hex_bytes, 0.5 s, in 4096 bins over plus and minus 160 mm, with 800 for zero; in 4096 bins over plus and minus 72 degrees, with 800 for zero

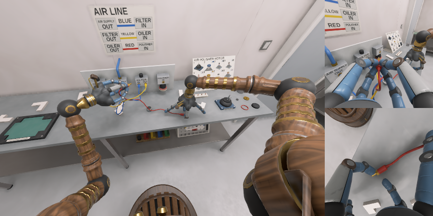R 173 640 547, 0 100 0, 4 0 100, 33, tips 0 -26 163, 146 0 157, 0 27 163, -146 0 157. L -229 387 540, 64 13 76, 60 -70 -39, 11, tips 0 14 178, 15 0 178, 0 -16 179, -16 0 179. Base. Camera 665, 0 73 69, 100 0 0

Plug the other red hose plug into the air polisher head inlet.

80B7E88F38028007E9E7880086C8008008008007FE795800800800800800800800800800800FFF7F380C80080F7F98118008008008007F37F3800800800
